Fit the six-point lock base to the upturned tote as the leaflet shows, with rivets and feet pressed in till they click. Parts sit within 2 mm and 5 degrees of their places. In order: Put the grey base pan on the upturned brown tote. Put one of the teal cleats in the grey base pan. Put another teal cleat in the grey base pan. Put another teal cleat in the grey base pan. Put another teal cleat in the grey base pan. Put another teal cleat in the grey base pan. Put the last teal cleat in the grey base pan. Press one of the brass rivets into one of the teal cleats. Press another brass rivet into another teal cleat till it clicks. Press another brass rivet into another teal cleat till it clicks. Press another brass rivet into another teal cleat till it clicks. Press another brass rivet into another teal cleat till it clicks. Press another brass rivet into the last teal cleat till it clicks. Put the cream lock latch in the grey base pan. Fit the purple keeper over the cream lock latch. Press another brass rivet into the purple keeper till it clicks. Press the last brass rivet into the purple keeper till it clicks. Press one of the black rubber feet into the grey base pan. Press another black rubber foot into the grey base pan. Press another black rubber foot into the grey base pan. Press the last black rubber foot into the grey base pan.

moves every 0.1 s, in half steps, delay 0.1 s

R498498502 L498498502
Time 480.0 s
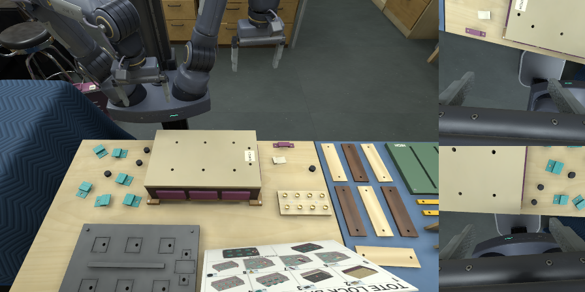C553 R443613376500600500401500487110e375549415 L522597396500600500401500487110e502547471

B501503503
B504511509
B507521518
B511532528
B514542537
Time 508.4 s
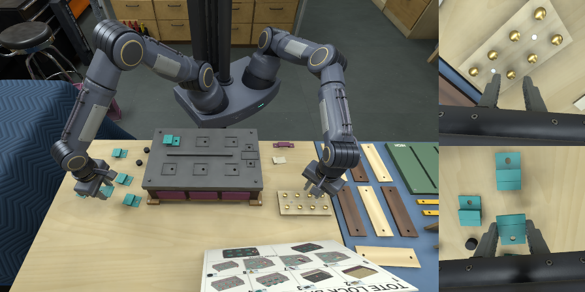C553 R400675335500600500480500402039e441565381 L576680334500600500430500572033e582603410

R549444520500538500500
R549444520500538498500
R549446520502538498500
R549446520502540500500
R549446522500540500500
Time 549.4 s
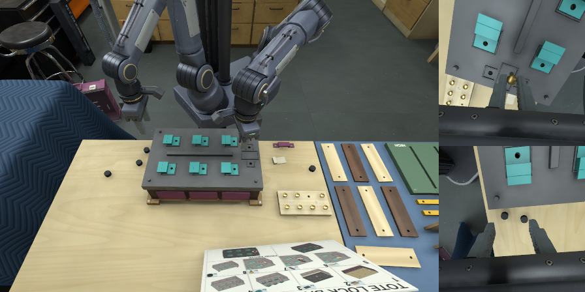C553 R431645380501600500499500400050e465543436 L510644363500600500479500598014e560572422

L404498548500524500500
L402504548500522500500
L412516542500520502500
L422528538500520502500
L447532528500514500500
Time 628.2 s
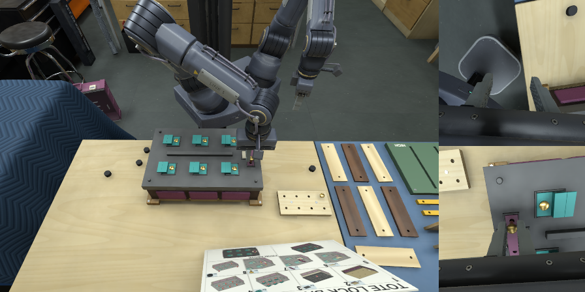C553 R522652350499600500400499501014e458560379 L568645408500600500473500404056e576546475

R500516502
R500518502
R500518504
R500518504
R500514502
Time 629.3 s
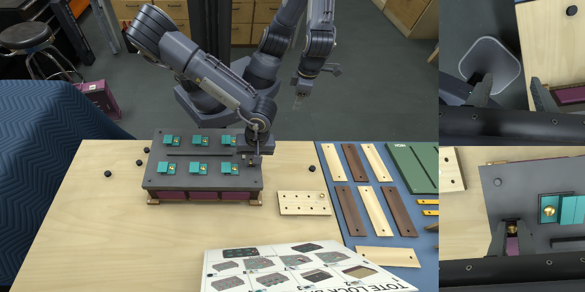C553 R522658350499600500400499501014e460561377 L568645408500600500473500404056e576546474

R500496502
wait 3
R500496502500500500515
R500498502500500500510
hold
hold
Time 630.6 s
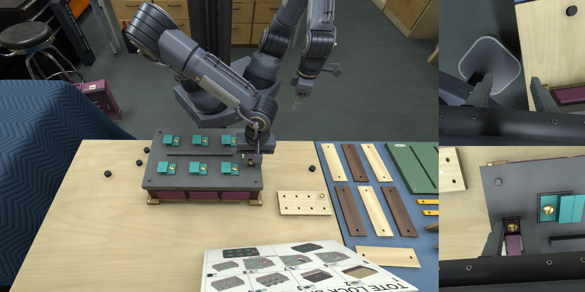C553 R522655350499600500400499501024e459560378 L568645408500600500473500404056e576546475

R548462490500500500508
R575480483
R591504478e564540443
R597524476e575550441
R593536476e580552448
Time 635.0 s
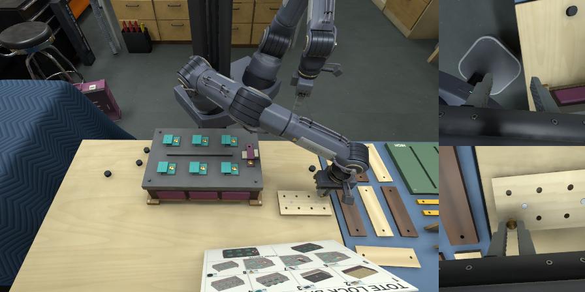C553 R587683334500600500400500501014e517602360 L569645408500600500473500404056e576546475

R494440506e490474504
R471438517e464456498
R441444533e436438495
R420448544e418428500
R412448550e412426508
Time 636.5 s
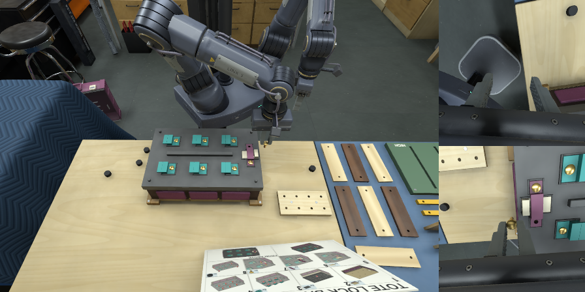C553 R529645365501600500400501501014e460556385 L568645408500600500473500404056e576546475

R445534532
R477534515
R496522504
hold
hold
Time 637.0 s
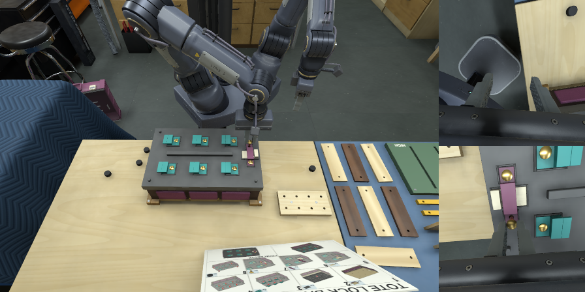C553 R522652369500600501400500501014e457554388 L569645408500600500473500404056e576546475

hold
R500500502
R500504502
R500508502
R500510502
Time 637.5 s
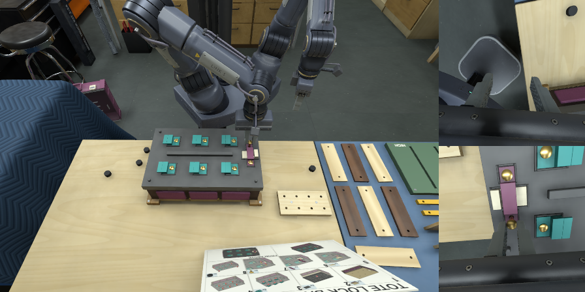C553 R522653369500600500400500501014e457555388 L569645408500600500473500404056e576546475

R500516502
R498520502
R498520502
R500518502
R500514502
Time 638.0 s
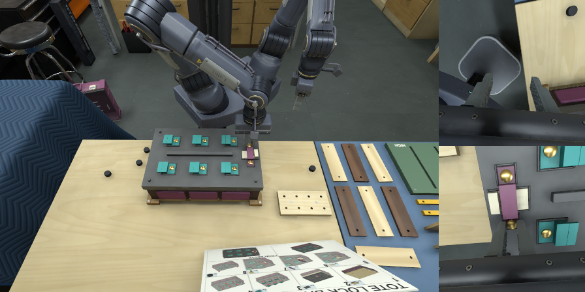C553 R522658369500600500400500501014e459556385 L568645408500600500473500404056e576546475

R500510502
R498506502
R498506502
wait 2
R498500502
R498496502
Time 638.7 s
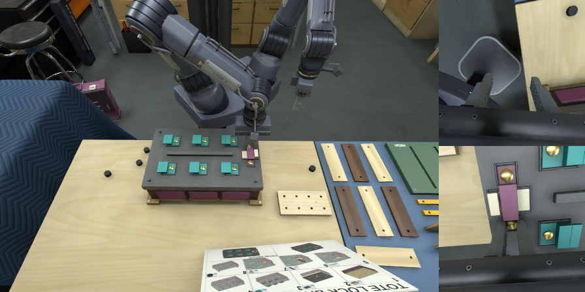C553 R522658369500600500400500501014e459556384 L569645408500600500473500404056e576546474

hold
hold
hold
R498496502500500500514 L505500488
R498498502500500500510 L513506469500500500486
L522528449
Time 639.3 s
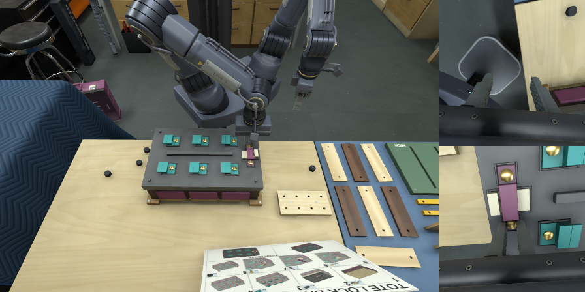C553 R522658369500600500400500501016e459556384 L569645406500600500473500404056e577546472

L527554435
R500500500 L533570426
R500498500 L533570426
R500482502 L533570426
R496466502498498500500 L531568429
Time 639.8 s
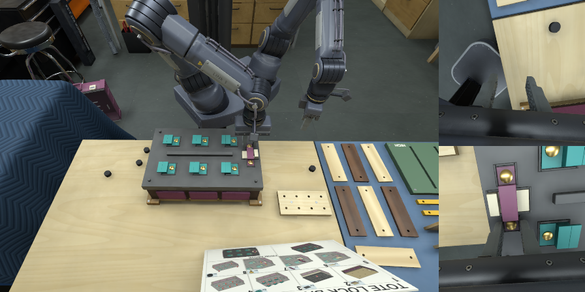C553 R522658369500600500400500501024e459556385 L576658390499600501473501404042e578553453

R476458499498492500500 L531568429
R450460496498484500518 L533568428
R422474493496474500500 L531566431
R399488488494466500500 L529562435
R389498487494462500500 L520548453
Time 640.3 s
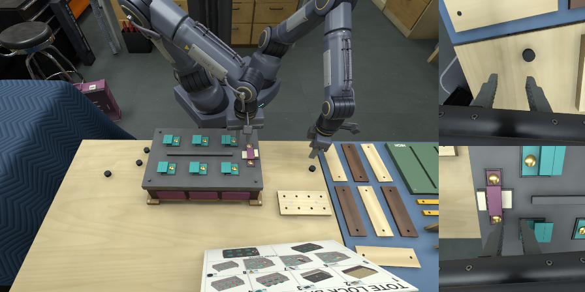C553 R510650367501600498401500487026e450549403 L586678369499600501473501404042e582571428

R387498487494462500500 L511534473
R391498489494462498500 L504516490
R389498487494462498500
R391498487494462498500
R391498491494462498500 L500498502
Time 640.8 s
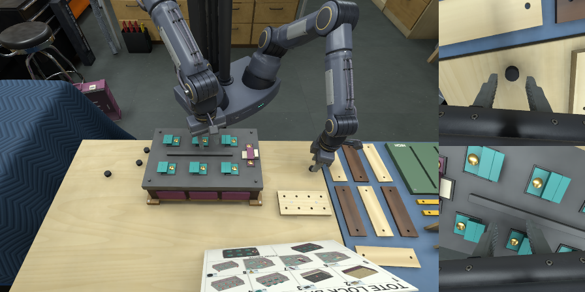C553 R481650363504600493411501455042e452545425 L588684364499600500473500404042e582576425

R396498507494462498500
R399498527494462498500
R400498542494460498500e520498543
R402498552496460498500
R404498556496462498500
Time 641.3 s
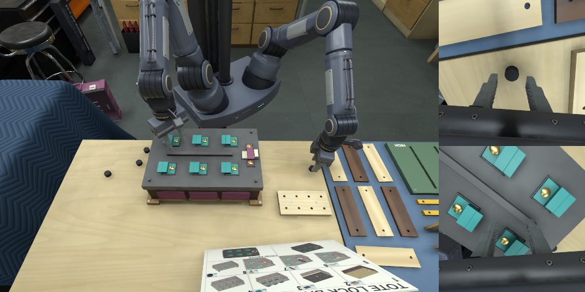C553 R455649367511599491431501428042e455545436 L588684364500600500473500404042e582576425

R406500556496462498500
R404504558498462496500
R408514554498462496500
R414534550498466498500
R430556543498470498500
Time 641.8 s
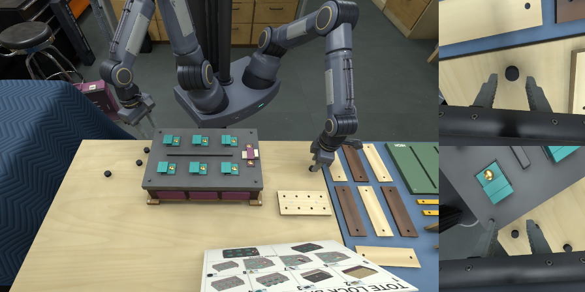C553 R430651381518598492458500409042e454545434 L588684364500600500473500404042e582576425

R451582530500478498500
R467600519500486498500
R479602515500492500500
R483594515500494502500e468552365
R487574513500494502500
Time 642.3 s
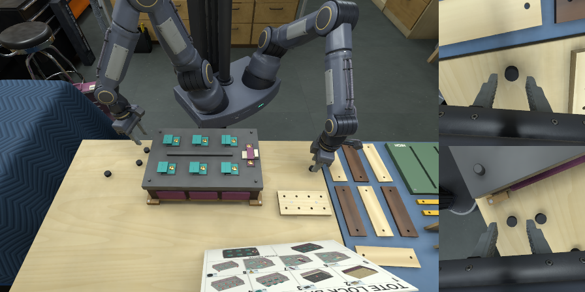C553 R420674386521598494471501404042e447553398 L588684364500600500473500404042e582576425

R492550508
R498522502
R502506502
hold
R500498502
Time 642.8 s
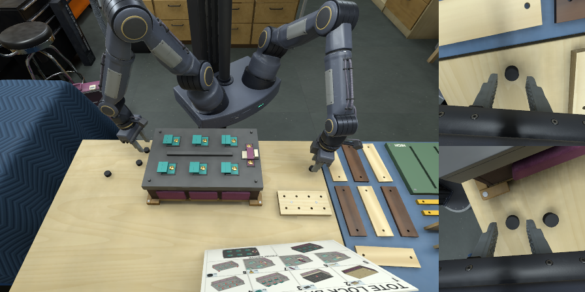C553 R418684387521598495473501404042e443557391 L588684364500600500473500404042e582576425

R500500502
R500512502
R500526502e479516489
R500528500e476518491
R500522502498500500500
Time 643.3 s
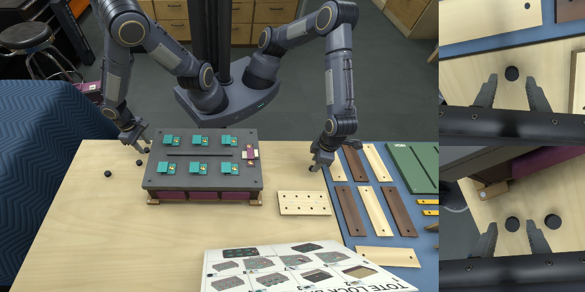C553 R418687387521598495473501404042e441559389 L588684364500600500473500404042e582576425

R502514502
R502506502500500500460
R500502502500500500460
R500502502500500500460
R500502502500500500460
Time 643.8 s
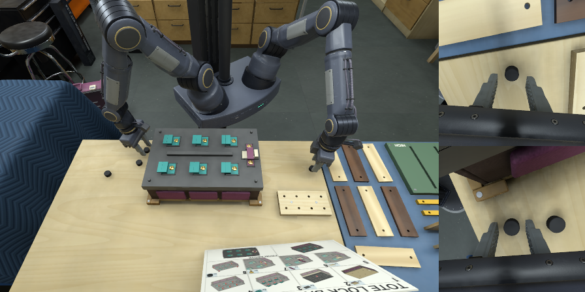C553 R418690387521598494473500404025e438562388 L588684364500600500473500404042e582576425

hold
hold
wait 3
R504468502e512472540
R508434502498498502500e533446569
R512408503498494502500e552436588
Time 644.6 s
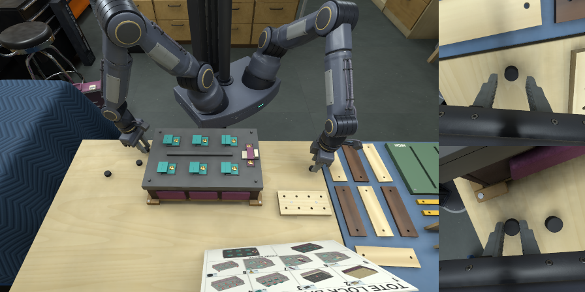C553 R419684387520598494474500404022e441556395 L588684364500600500473500404042e582576425

R520400501500492498500
R522394501502494498500
R522392501500492498500
R530394501500490500500
R542406502502486500500
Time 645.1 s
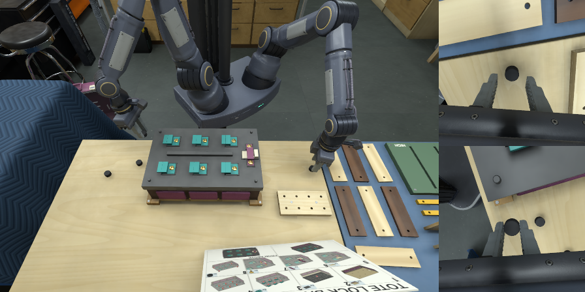C553 R425658387520598495481499402022e454545426 L588684364500600500473500404042e582576425

R562440499502478498500e530496579
R576480499502472498500e516500543
R562510497500478498500
R538518500500488498500
R516512501
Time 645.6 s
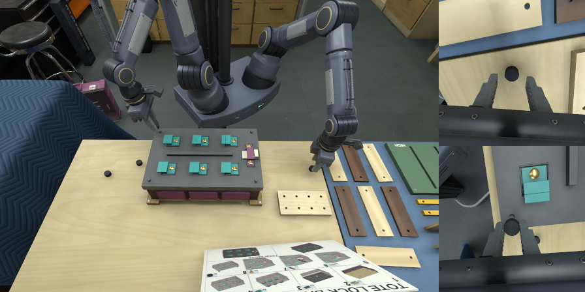C553 R439652386521598500498500400022e457544437 L588684364500600500473500404042e582576424

R506504502500498500500
hold
hold
R500506504
R500512504
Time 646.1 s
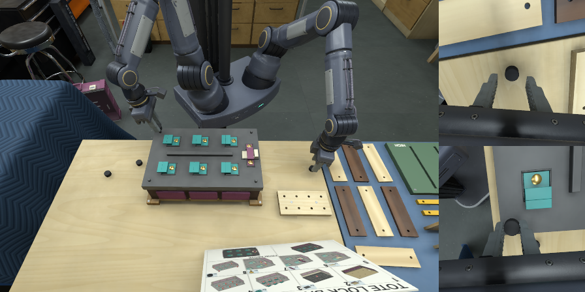C553 R440653386521598500499500400022e457544437 L588684364500600500473500404042e582576425

R500514504
R500512502
R500512502
R500512502
R500512504
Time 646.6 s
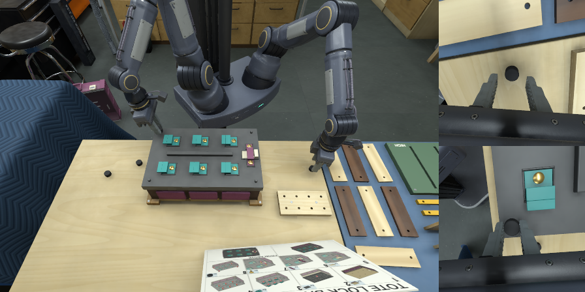C553 R440657386521598500499501400022e456544433 L588684364500600500473500404042e582576425

R500510504
R500506504
hold
hold
R498500502
R498496502
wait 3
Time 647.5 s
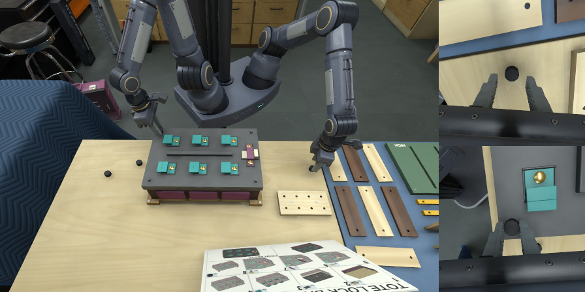C553 R440658386521598500499501400022e455544433 L588684364500600500473500404042e582576425

R500498502500500500515 L500514502
R500498502500500500510 L502528502
L502530502
L500522502
L500514502
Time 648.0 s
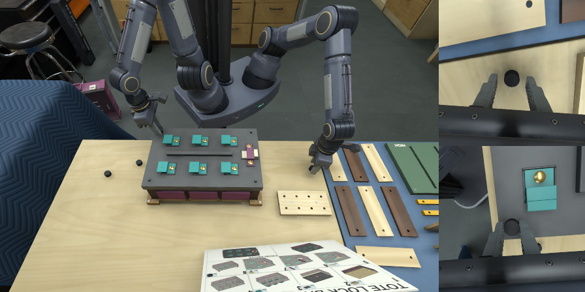C553 R440658386521598500499501400028e455544433 L588689364500600500473500404042e583578423

R500496504 L500508504498500498460
R500482504 L500504502498500498460
R498468502 L500502502500500500460
R484458493500500504500 L502500502500500500465
R465462484500500508510
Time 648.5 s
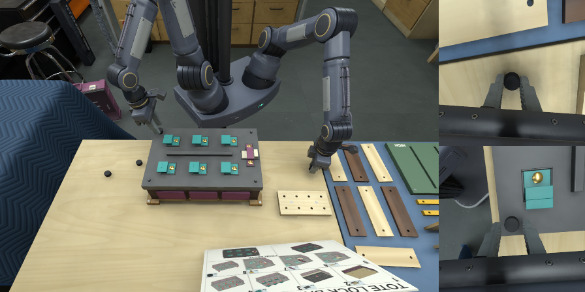C553 R438652386520598500499501400032e457544437 L588691364500600500473500404023e582579422

R443488471499500514500
R426522463499500516500
R432556463501500516500
R445578472501500512500
R455590478498500510500
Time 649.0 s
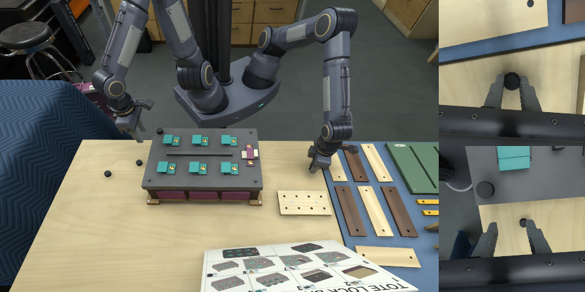C553 R424658377509600501499501400042e453545425 L588691364500600500473500404022e582579422

R459592482498500510500
R463586484498500510500
R465580486498500510500
R475562489
R488540497498500504500
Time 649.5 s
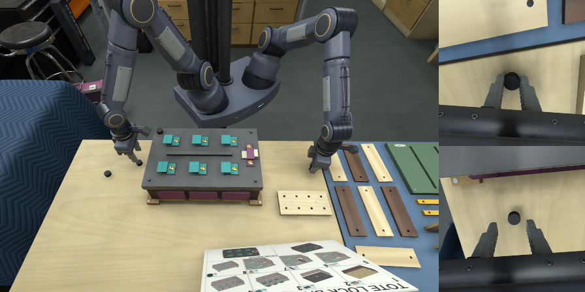C553 R414681372502600500499500400042e444555395 L588691364500600500473500404022e582579422

R496520502
R500506502500500502500
hold
hold
hold
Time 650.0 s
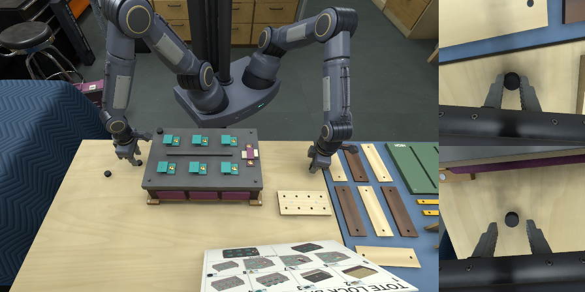C553 R413684371500600500499500400042e443556393 L588691364500600500473500404022e582579422

hold
R502498502
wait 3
R502512504
R502526504
R500530502
R498522502
R500514502
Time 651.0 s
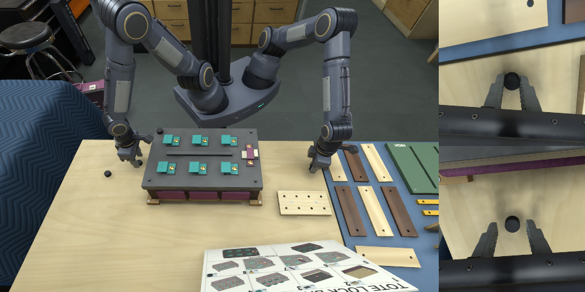C553 R414688371500600500499500400042e441559390 L588691364500600500473500404022e582579422

R500508504500500500460
R500504502500500500460
R500500502498500500460
hold
R502498502500500500468
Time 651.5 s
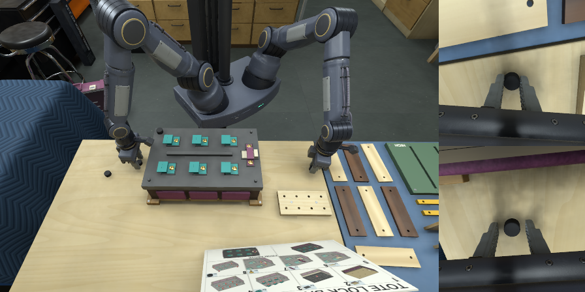C553 R413691371500600500499500400025e440560388 L588691364500600500473500404022e582579422

hold
hold
hold
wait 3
R504466502
R508432500
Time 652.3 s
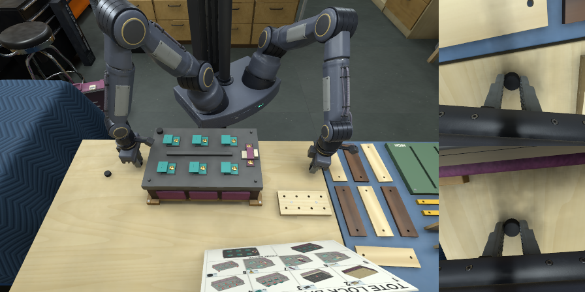C553 R414691371501600500499500400023e441559390 L588691364500600500473500404022e582579422

R518408497
R526400493
R532394491
R536398490
R545402486
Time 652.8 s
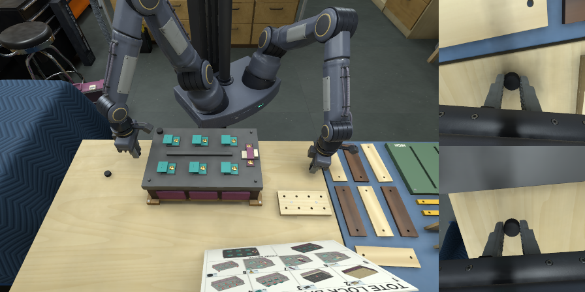C553 R420666369500600500499500400023e450547414 L588691364500600500473500404022e582579422

R557412481
R577436477
R595462470
R603482465
R605490465
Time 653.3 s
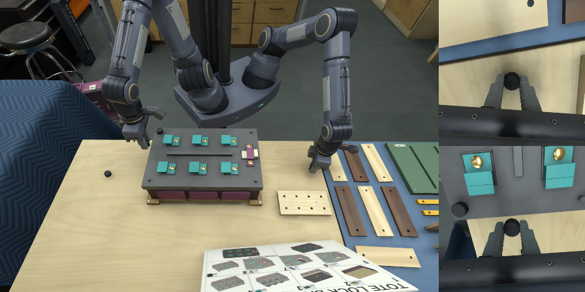C553 R439650363500600500499500400023e449546426 L588691364500600500473500404022e582579422

R605494467
R605496467
R607498465
R605498465
R603498465
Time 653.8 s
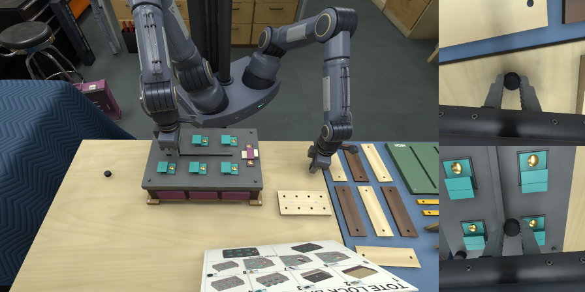C553 R463649355500600500499500400023e449547419 L588691364500600500473500404022e582579422

R605498465
R603500467
R605500467
R605498465e527520427
R607498465
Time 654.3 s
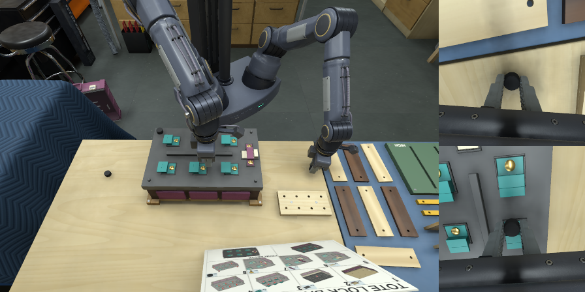C553 R493649345500600500499500400023e455550398 L588691364500600500473500404022e582579422

R605500465
R603500467
R599502470
R589508472
R559520481
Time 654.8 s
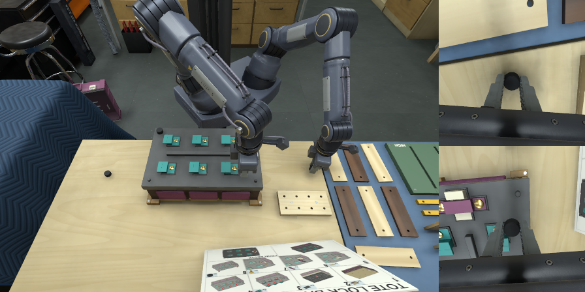C553 R520649336500600500499500400023e468557381 L588691364500600500473500404022e582579422

R526528493
R506518500
R500506502
hold
hold
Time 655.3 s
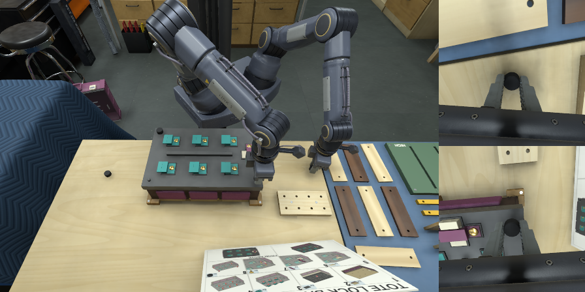C553 R525654334500600500499500400023e471559378 L588691364500600500473500404022e582579422

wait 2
R498504502
R496510502
R496514502
R498512502
R500512502
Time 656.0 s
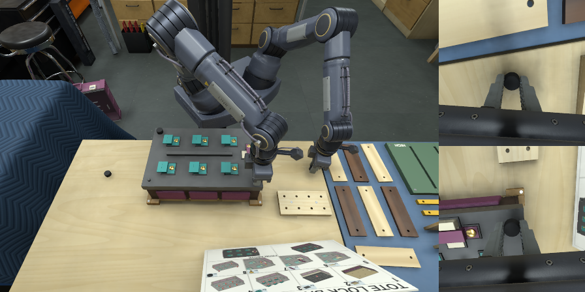C553 R525656334500600500499500400023e471560377 L588691364500600500473500404022e582579422

R500512504
R500512504
R500510502
R500504502
hold
